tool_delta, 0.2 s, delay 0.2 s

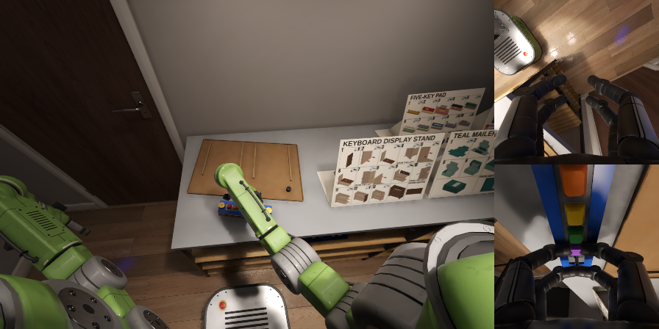R 43 724 327, 40 91 -4, 11 0 99, 5, tips 18 -11 130, 18 10 130, -18 5 130, -18 -5 130. L -562 628 203, 0 100 0, -89 0 45, 31, tips 18 23 147, 18 -23 147, -18 -24 146, -18 23 146. Base. Head -6 52. Camera 766, 0 79 61, 100 0 0

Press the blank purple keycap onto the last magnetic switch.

R500500500500500500518t500490502i500510501m500515501r500485501 L500500500500500500501t501500500i500500500m500500500r500500500 B500500500 E500500
